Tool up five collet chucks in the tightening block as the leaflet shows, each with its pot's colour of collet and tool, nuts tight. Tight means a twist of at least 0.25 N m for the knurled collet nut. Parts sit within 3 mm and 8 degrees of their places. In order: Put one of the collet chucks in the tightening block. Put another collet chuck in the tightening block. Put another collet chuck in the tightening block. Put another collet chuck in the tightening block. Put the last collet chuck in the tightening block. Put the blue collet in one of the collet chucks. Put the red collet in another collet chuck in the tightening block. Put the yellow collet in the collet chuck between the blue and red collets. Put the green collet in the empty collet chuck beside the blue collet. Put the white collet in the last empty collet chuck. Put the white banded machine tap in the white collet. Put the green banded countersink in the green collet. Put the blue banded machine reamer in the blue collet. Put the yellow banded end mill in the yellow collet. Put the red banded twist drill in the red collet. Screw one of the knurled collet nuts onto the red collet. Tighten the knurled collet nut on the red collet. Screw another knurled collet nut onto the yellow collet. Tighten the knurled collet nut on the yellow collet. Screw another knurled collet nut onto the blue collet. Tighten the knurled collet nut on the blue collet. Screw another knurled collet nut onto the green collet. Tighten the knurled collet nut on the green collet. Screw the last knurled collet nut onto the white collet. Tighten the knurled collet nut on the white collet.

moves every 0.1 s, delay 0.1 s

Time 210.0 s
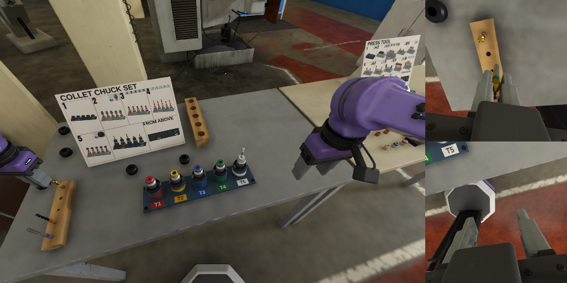C548 R561593307499600499599501517059e624547252 L370617317499600499600501498014e363577234 E500549

L563479509
L564481510
L564483511
L565484511e504487537
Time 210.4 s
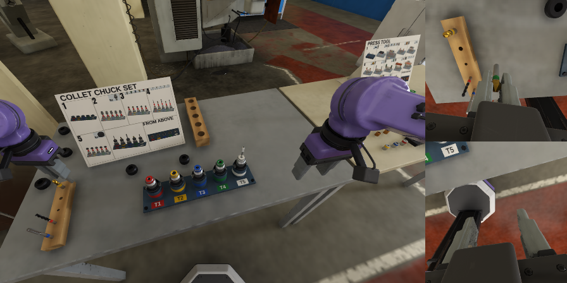C548 R561593307499600499599501517059e624547252 L389610319499600498600501498014e363574241 E500549

L565486511500500499500e506487540
L566488510e508487542
L567490510
L567492510
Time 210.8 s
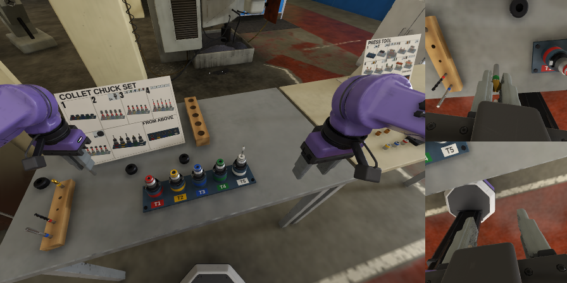C548 R561592307500600499599501517059e624546252 L409604322499600498600501498014e364568253 E500549

L567495511
L566497511
L566499511
L566500510e529486547
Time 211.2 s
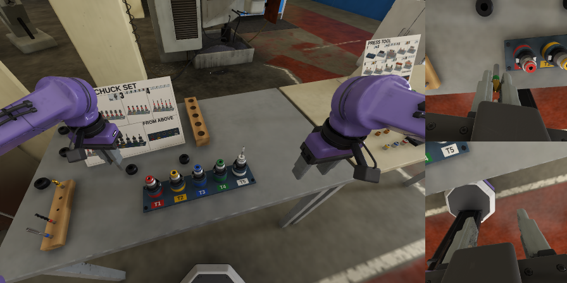C548 R561593307499600499599501517059e624546252 L429602325499600498600501498014e370563268 E500549

L567501510e533487547
L568501510e537488547
L568500511e542488545
L567499512e545488542
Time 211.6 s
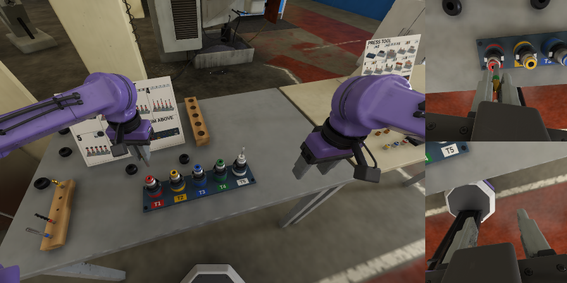C548 R561592307500600499599501517059e624546252 L447602327499600498600501498014e380558282 E500549

L567500512e548489539
L568499512e551490537
L567500512e554491533
L566499511e554493529
